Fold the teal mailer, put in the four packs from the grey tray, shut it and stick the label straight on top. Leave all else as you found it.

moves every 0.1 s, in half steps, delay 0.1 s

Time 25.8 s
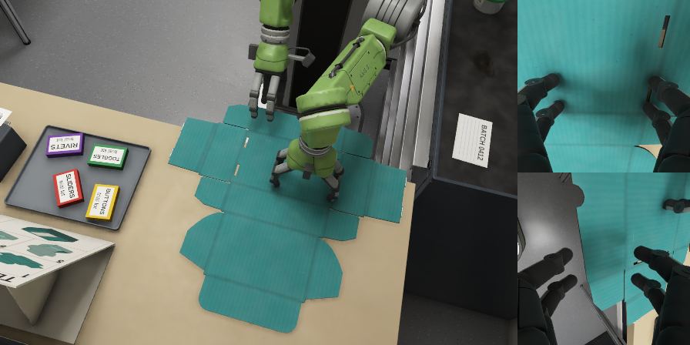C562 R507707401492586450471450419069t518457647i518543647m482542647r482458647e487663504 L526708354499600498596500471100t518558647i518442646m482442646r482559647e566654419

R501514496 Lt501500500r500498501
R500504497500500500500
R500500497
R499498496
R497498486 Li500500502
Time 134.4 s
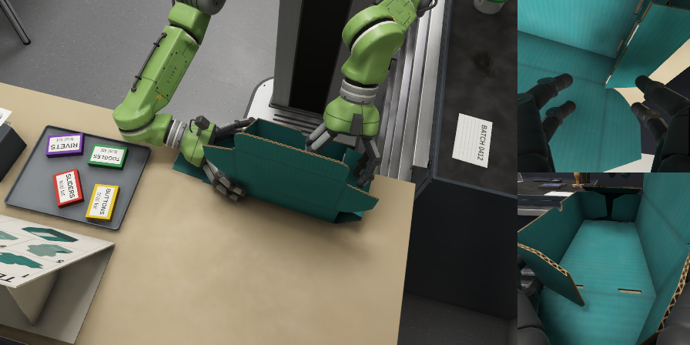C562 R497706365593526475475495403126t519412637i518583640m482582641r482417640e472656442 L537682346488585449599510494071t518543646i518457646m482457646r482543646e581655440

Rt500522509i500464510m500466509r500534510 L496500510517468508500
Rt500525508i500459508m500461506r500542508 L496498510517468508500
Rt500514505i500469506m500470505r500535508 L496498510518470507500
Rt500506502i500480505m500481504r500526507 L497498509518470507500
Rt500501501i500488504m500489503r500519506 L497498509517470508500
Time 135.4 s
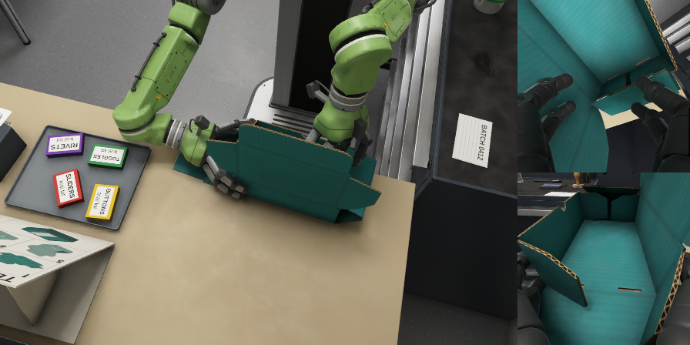C562 R497705365593526475475496403126t519414638i518579642m482576643r482419641e472656442 L535682351497597475582517555071t518543646i518457646m482457647r482543646e574644430

Rt500498499i500504498m500506497 L496498507517470508500
Rt500505503i500491504m500494502r500508503 L497498509517468508500
Rt500516507i500473509m500477507r500525508 L499498510517468508500
Rt500526510i500456511m500460509r500542510 L499500510517470508500e497486480
Rt500523508m500464507r500539508 L499500510517470508500e497494480
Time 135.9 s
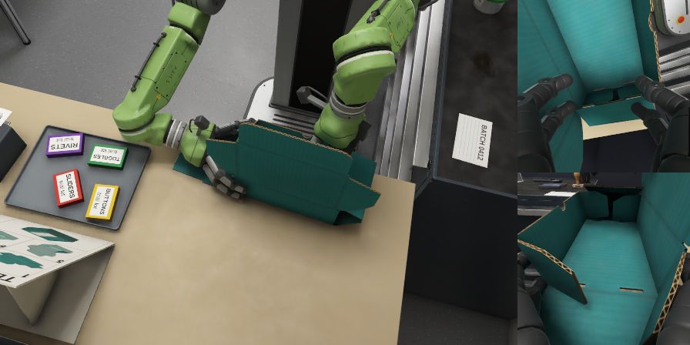C562 R497705365593526475475495403126t519419640i518575643m482574644r482421642e472656442 L533682354495599490561511578071t518543646i518457646m482457647r482543646e573638426

Rt500508503i500477506m500478505r500529508 L499500510517470508500e498494482
Rt500502500i500487504m500487503r500520506 L500500508517470508500e500490483
Rt500498499i500493502m500494502r500514505 L499498507517470508500
Rt500494497i500500501m500501500r500508503 L499500507511478506500
Rt500492496i500505498m500505498r500504501
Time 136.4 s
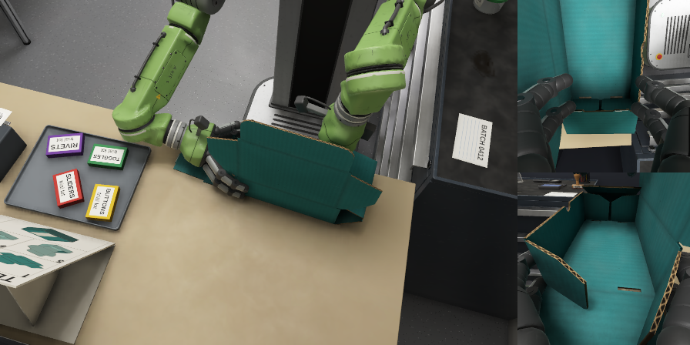C562 R497705365593526475475496403126t519421641i518574644m482573645r482420642e471655442 L532683356488599503536501593071t518543646i518457646m482457647r482543646e573635422

Rt500492496i500507497m500508497r500501500
Ri500506497m500508496r500496498
Rm500506497 L501498501501500501500
Rt500506503i500491504m500495502r500506503
Rt500516508i500474509m500477508r500525509 L500498503500500500500
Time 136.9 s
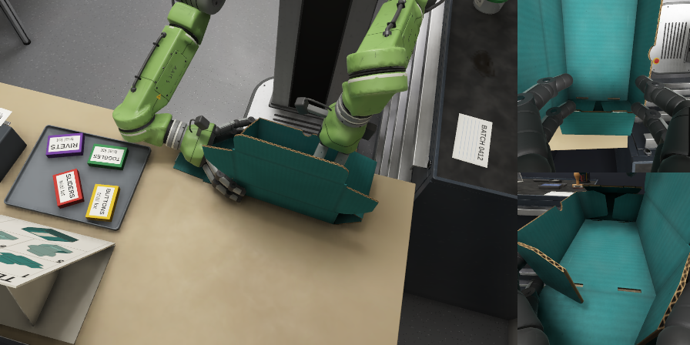C562 R497706365593526475475495403126t519412637i518583640m482581641r482417640e472655442 L532683356487599505534500594071t518543646i518457646m482457647r482543646e573635421

Rt500527510i500457510m500459509r500543510
Rt500521507i500464507r500538507
Rt500510503i500474505m500475504r500530507
Rt500502501i500486504m500486503r500519505 L503502500t500498500i500502500m500502500r500498500
Rt500495498i500498501m500498501r500507503 L501512499499500499500t500492500i500508500m500508500r500492500
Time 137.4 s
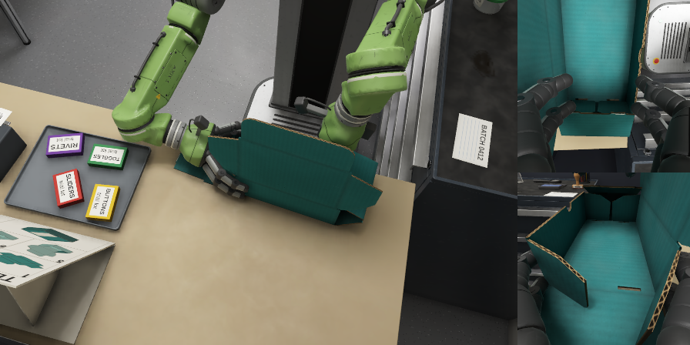C562 R496705365593526475475496403126t519423642i518573644m482572645r482422642e471655442 L532683356488599504534500594071t518543646i518457646m482457647r482543646e573635422

Rt500492496i500503499m500503499r500503501 L499522499t500488500i500512500m500512500r500488500
Rt500491495i500506497m500506497r500501500 L496526499499502496500t500488500i500512500m500512500r500488500
Rt500493496i500508497m500507497r500498499 L499528499499502496500t500488500i500512500m500512500r500488500
Rt500497499m500508496r500495498 L507528493t500488500i500512500m500512500r500488500e499520493
Re500504500 L520524486499500499500t500488500i500512500m500512500r500488500e503522491
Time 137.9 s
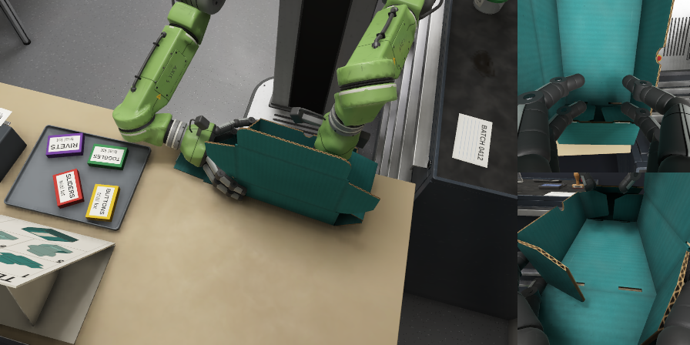C562 R497705365593526475475496403126t519411636i518583640m482579642r482419641e472655442 L532689355490599504535500594038t518526647i518472647m482472647r482528646e572637421

Rt500505503i500492503m500498501r500504502 L534516483497500497500t500489500i500512500m500512500r500488500
Rt500514506i500477508m500481507r500521507 L545508483t500495500i500505500m500505500r500494500
Rt500524509i500461510m500464509r500538509 L551504483499500499500t500496500i500505500m500505500r500495500
Rt500525509i500460508m500461507r500542508 L552504484499500496500t500498499i500503499m500504499r500497499
Rt500512504i500474506m500474505r500529507 L551506483497500494500t500492497i500511496m500511496r500489496
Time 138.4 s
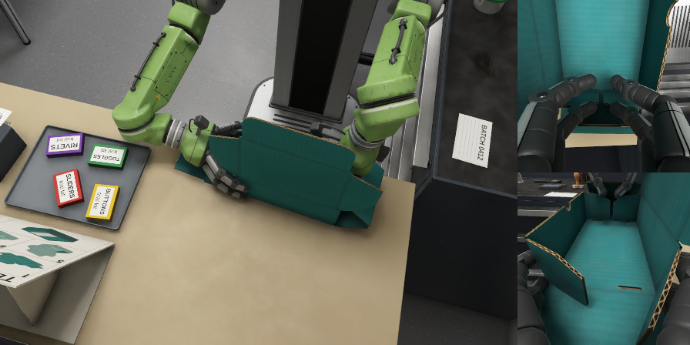C562 R496705365593526475475496403126t519423642i518573644m482572645r482423642e472656442 L542693350492600503535500594014t518514647i518484647m482485647r482515647e575641419

Rt500501500i500487503m500488503r500517505 L551508483497500494500t500487495i500518492m500518492r500482492
Rt500495498i500498501m500498501r500507503 L548512483499500496500t500488495i500517493m500517492r500484493
Rt500493497i500503499m500503499r500503501 L547518484497500494500t500506503i500494504m500493504r500506504
Rt500492496i500506498m500506498r500499500 L544524484499500493500m500493504r500507504
Rt500493497i500508497m500507497r500497499 L538526487497500494500i500493503
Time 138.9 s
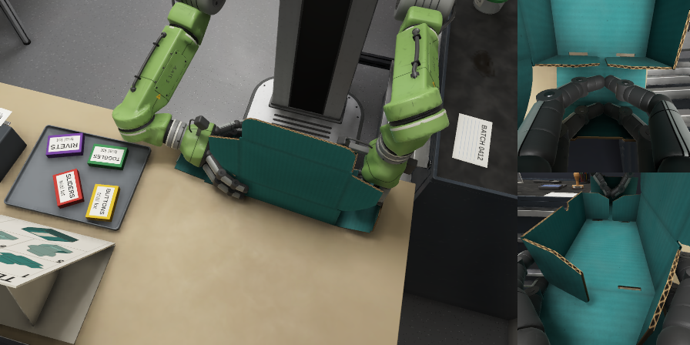C562 R497705365593526475475496403126t519416639i518576643m482574644r482422642e472656442 L555697345497600501535500594001t518509645i518492645m482492645r482508645e578643418

Rt500496497i500506497m500508496r500496498 L532528487496500493500m500497501
Rt500499499m500507496r500495497 L528530491496500493500m500498500
Rt500502501i500498501m500502499r500499499 L525528494497500494500m500498500
Rt500506504i500490505m500493503r500507503 L523526497497500494500m500498500
Rt500507504i500489505m500491504r500510504 L517526497496500493500
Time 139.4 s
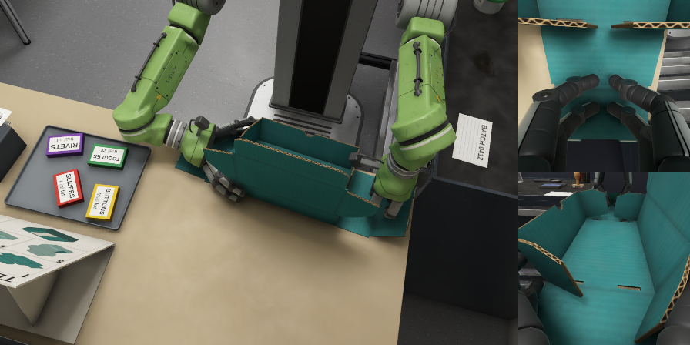C562 R497706365593526475475496403126t519411637i518584640m482581641r482417640e472656442 L564705342503600499535500594010t518513647i518487647m482487646r482512646e580647417

Rt500509505i500486506m500489505r500513506 L511528500497500492500r500501500
Rt500512506i500485506m500487505r500516507 L506524500
Rt500512506i500486506m500486506r500516507 L503526503
Ri500486505m500485505r500516506 L503536503
Ri500484505m500484505r500518506 L503542503m500500501r500501501
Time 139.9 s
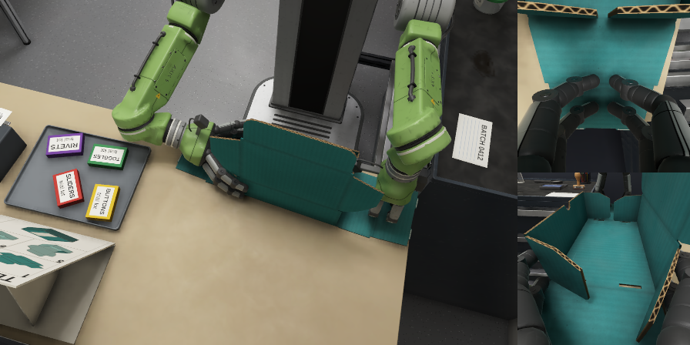C562 R496705366593526475475496403126t519421642i518576644m482574645r482422643e471656441 L565708341506600497536501593010t519513646i518487646m482487646r482513646e580648417

Rt500503501i500489504m500488504r500514505 L503544503500498497500t500499500i500502500m500503499r500497499
Rt500499499i500494502m500493502r500509503 Lt500495499i500507498m500509497r500491497
Rt500496498i500498501m500497501r500505502 Lt500490497i500513495m500514494r500485494
Rt500496498i500501500m500499500r500503501 Lt500485495i500520491m500518491r500481491
Rt500497499i500503500m500501500r500501501 Lt500486496m500515492r500485492
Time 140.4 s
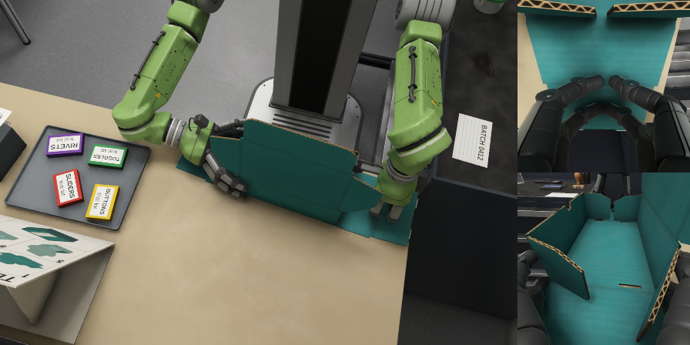C562 R496705366593526475475496403126t519419641i518577644m482575645r482422643e471656441 L565709341506600498536500593000t519512643i518496643m482493644r482505644e580648416

Rt500498499i500503499m500502499r500499500 Li500509495
Rm500502500 Lt499490498i500508496m500513493r500488493
Rt500499500m500502499r500498499 Li500507496m500513494r500488494
Rm500503499
Rt500503502i500492504m500496502r500505502 Lm500512494
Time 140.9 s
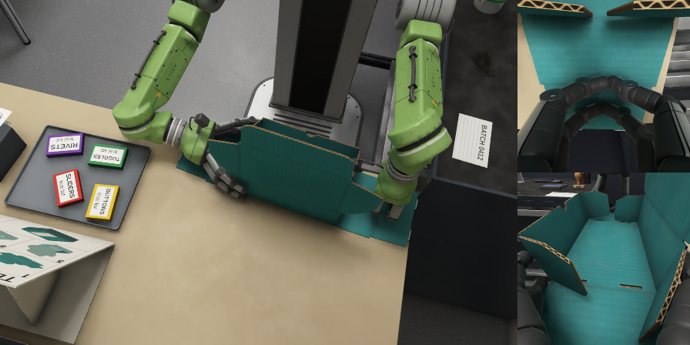C562 R497705366593526475475495403126t519415639i518583641m482579643r482420643e471656441 L565709342506600498536500593000t519510642i518499642m482494643r482505643e580649416

Rt500509504i500484507m500487505r500514505
Rt500506502i500489504m500491503r500509503 Lr500489494
Rt500499500i500502499m500501499r500499500
Rt500495498i500506497m500505498r500496499
Rt500495497i500507497m500505497r500496498
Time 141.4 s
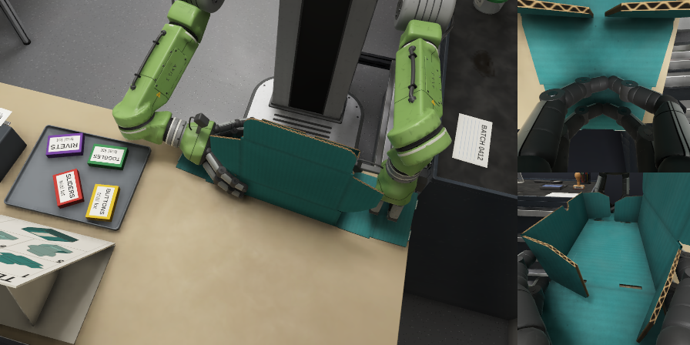C562 R497705366593526475475495403126t519416641i518580643m482577644r482421643e471656441 L565709342506600497536500593000t519510642i518499641m482494643r482505643e580649416

Rt500496497i500504497m500505497r500496497 Lr500488494
Rt500497497i500502498m500504497r500497497
Rt500494495i500506495m500509494r500492494
Rt500491492i500513491m500515491r500486491
Rt500493494i500513491
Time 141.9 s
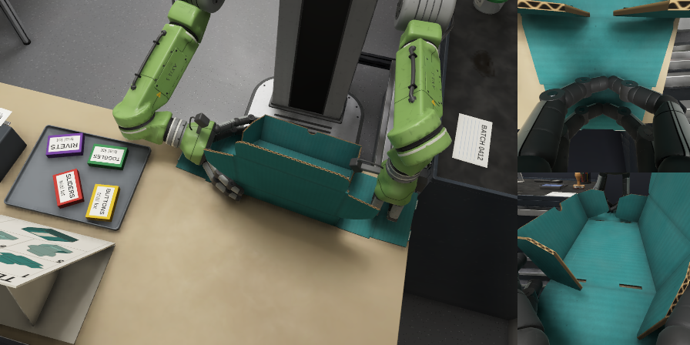C562 R497705366593526475475495403126t519408634i518591636m482586638r482413638e471656441 L565709342506600497536500593000t519510642i518499641m482494643r482505643e580649416

Ri500510493r500492495
Rm500503498
Rm500502499
R503504494500502500500
R508502494500506500500t500500501i500502498
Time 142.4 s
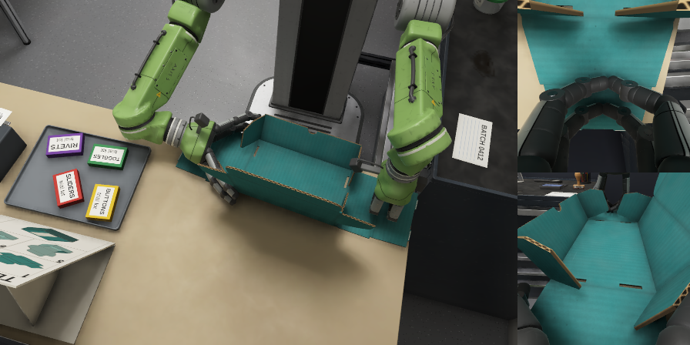C562 R497705366593526475475495403126t519403630i518601630m482598632r482404632e471656442 L565709342506600497536500593000t519510642i518499641m482494643r482505643e580649416

R513502493500508500500
R516504496500510500500i500501498
R517504494500510500500i500500499
R518504493501508501500
R517504494501506501500
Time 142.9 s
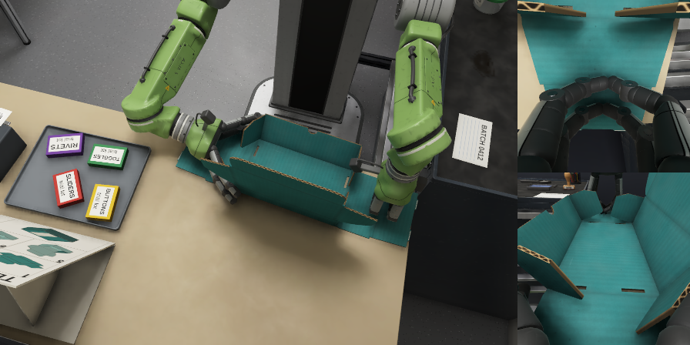C562 R499705366591526466467494406126t519403631i518599631m482598632r482404632e475659447 L565709342506600497536500593000t519510642i518498641m482494643r482505643e580649416

R513506496i500502498
R508506494501500499500
hold
R506506494501498501500i500501498
hold
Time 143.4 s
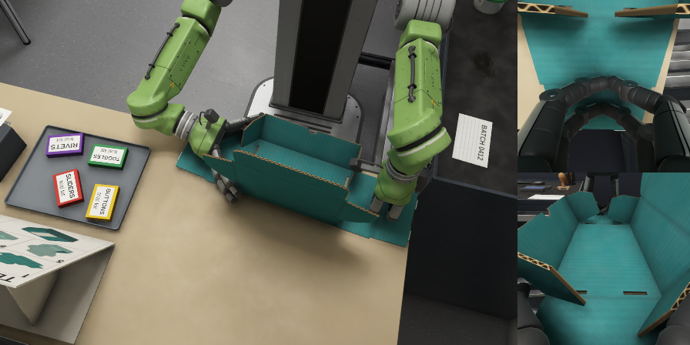C562 R500705365590525463463495407126t519403631i518598631m482598632r482404632e477660450 L565709342506600497536500593000t518510642i518498642m482494643r482505643e580649416

hold
Ri500503497
Rt500503503i500502499r500501501
R508506494t500509507i500501500m500493504r500507505
Rt500503501m500488507r500513508
R508506491i500499500m500488507r500511507
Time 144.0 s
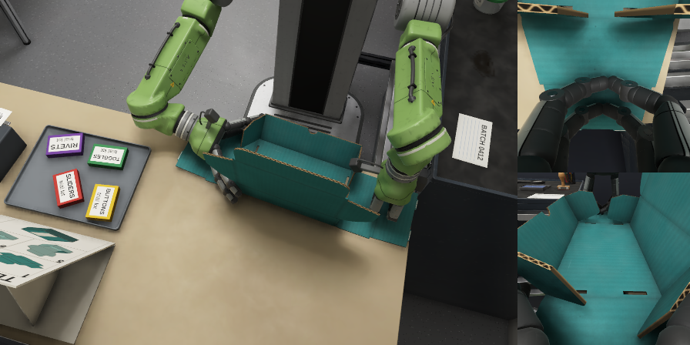C562 R500705365589525463464494407126t519405633i518599631m482596633r482405634e477660450 L565709342506600497536500593000t518510642i518498642m482494643r482505643e580649416

R510508490i500500501m500490507r500507505
R510508490t500498499m500496503r500504503
R510506490t500498499m500496503
R510504490t500503503i500489508m500492504r500509504
R511504491t500505503m500492503r500508503 Lr500489494
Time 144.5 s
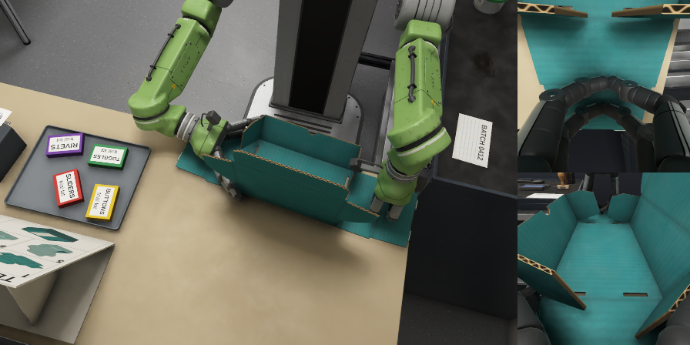C562 R501705365589526463464494407126t519404631i518603628m482586640r482416641e477660450 L565709342506600497536500593000t518510642i518498642m482494643r482505643e580649416

R511504491i500490507m500493503 Lt500491499i500507497
Ri500495504
Ri500497502m500494503 Lt500492499m500511495r500489495
Li500507497r500490495
Rt500501501 Lt500493499i500506497m500510495
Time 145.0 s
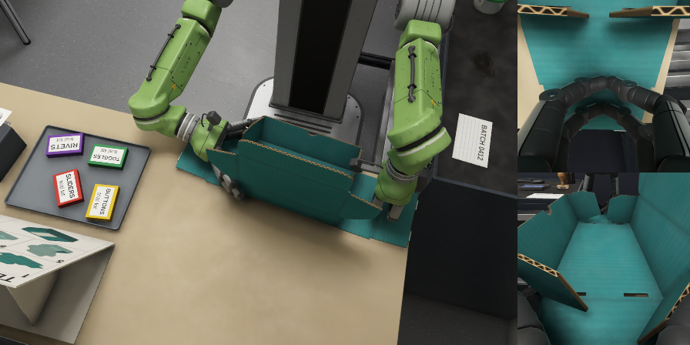C562 R501705365590526464464494407126t519408634i518598632m482583640r482419642e477660450 L565709342506600497536500593000t518509642i518498642m482494643r482505643e580649416

R508506491 L500524497
R507506493m500493503 L501504493499500499500r500491495
R504504496i500498502 L501478493501500504500t500494499i500505497m500509496r500492496
R500500500 L500452497504500510500t500495499i500504498m500507497r500493497
Rt500502501i500498502m500494503r500507503 L501434504503500514500t500505503i500491504m500493503r500508503
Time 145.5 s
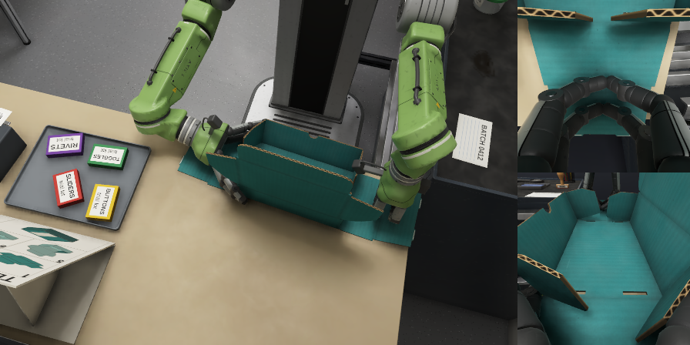C562 R502706363590526464464495407126t519408634i518597632m482581641r482419642e477660449 L566706340504600499536500593000t518508644i518496643m482494643r482505643e580648416

R496498507i500497502m500494503r500509504 L503436511504500516500i500491504
R496498507t500503502i500496503m500492504r500510505 L503456508504500513500
Rt500503502i500495503m500490504r500512505 L501480501
Rt500504502i500495503m500488505r500513505
Ri500495503m500486505r500515505
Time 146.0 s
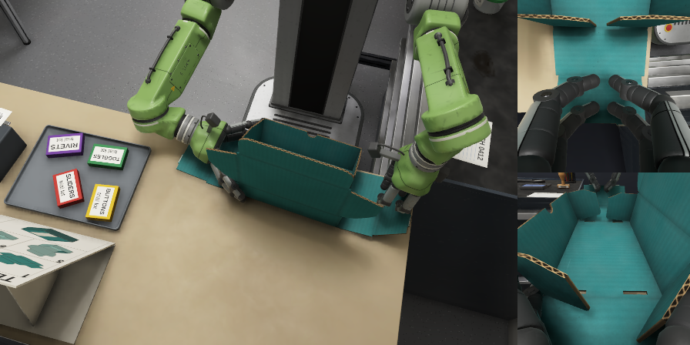C562 R501706364590526464464495407126t519411635i518594634m482581642r482421643e477660450 L566695341494600502536501593010t518513647i518487646m482487646r482513646e582641415

R500500500t500503502m500484506r500516506
Rt500503502i500496503m500482506r500518506
Rt500503502i500496503m500481507r500519507
Rt500503502i500496503m500479507r500521507 L500498506
Rt500505502i500485507m500481506r500520506 L500498508
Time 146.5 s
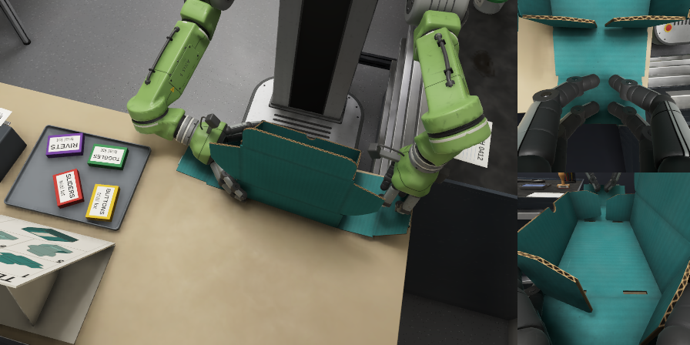C562 R501706364590526465465495407126t519415638i518590637m482578643r482423644e477660449 L566695341494600502536500593010t518513647i518487647m482487646r482513646e582641415

Rt500505502i500485507m500480506r500522506
Rt500505502i500486507m500479507r500523507
Rt499500500i500493504m500484505r500518506
Rt500495498i500500501m500491504r500512505
Rt500493497i500502500m500494503r500510504 L501498501t500502500i500498500m500498500r500502500
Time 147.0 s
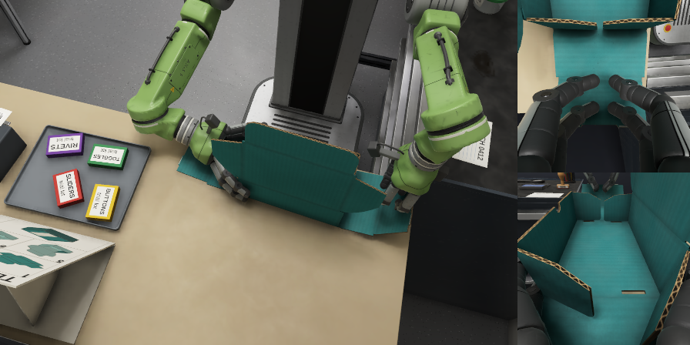C562 R501706364590526464464495407126t518420640i518583641m482576644r482422643e477660449 L566695342494600502537500593010t518513647i518487647m482487646r482513646e582641416

Ri500501500m500496502r500508503 L514482500503500511500t500507500i500492500m500492500r500507500
Rt500499500i500499500m500501499r500501500 L530462498509500525500t500513500i500487500m500487500r500513500
Rt500501503m500506498r500495498e500498497 L537462494507508530500t500513500i500486500m500486500r500514500e532480476
Rm500506498r500494498 L535476490502520524500t500509500
Rt500500501i500494503m500499500r500501501 L530488487497528520500
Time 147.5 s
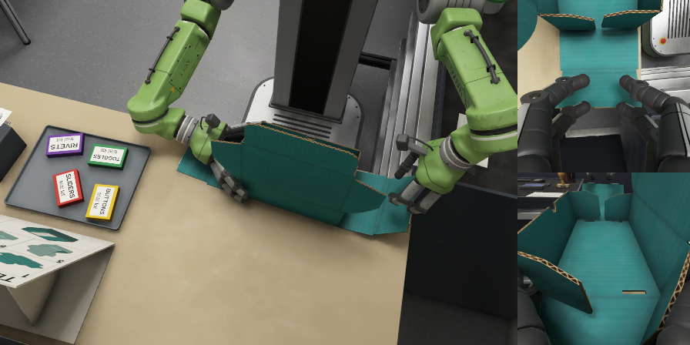C562 R501706364590526464464495407126t518414639i518586639m482582642r482418642e477660449 L571688341478597506540503591037t518527647i518474647m482474646r482526646e587638413

Rt500504501i500489505m500492503r500509503 L524496487493530516500
Rt500503501r500509504 L521500487492530514500
Rt500505502i500491505m500494503 L521502490492530514500
Rt500504502i500493504m500494503r500507503 L523502488489530514500
Rt500503502m500495503 L523502488489532514500
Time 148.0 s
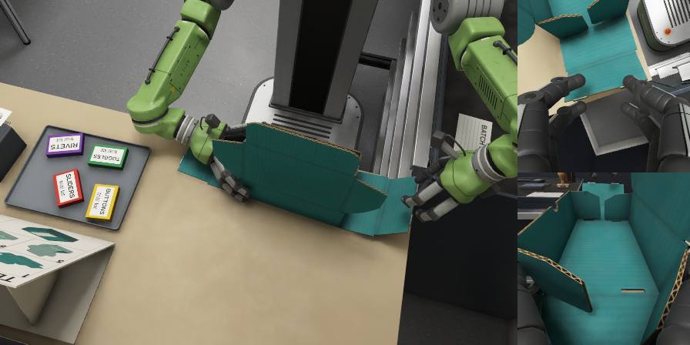C562 R501706364590526464464495407126t518417640i518581642m482577644r482419642e477659449 L577688337465593509563516576042t518529647i518471647m482471646r482529646e592637407

Rt500500501i500495503m500498501r500506503 L521500487492532514500
Rt500499500i500497502m500500501r500504503 L523500488492530514500
Rt500499499i500498501m500501500r500503502 L521500487490530513500
Rt500499499i500498501r500503502 L521502487490530513500
Rr500503501 L520502489490532513500
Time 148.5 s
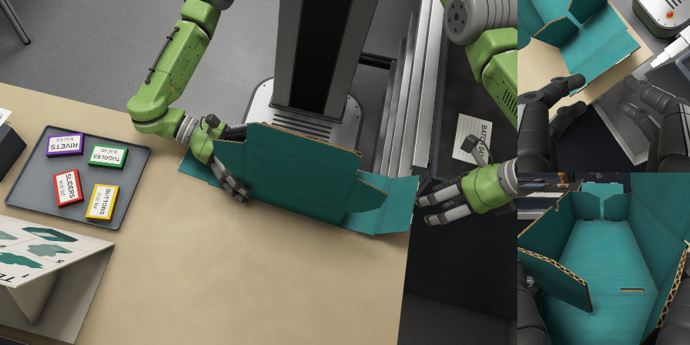C562 R501706364590526464464495407126t518416640i518582642m482579644r482418642e477659449 L583688333456589513579532552042t518529647i518471647m482471646r482529646e597636401

Ri500499501m500500499 L520502489489530514500
Rr500502501 L514506491487530513500
Rm500501499 L508512497486530511500
L504518501486530511500
Rm500502500 L501522504485528510500
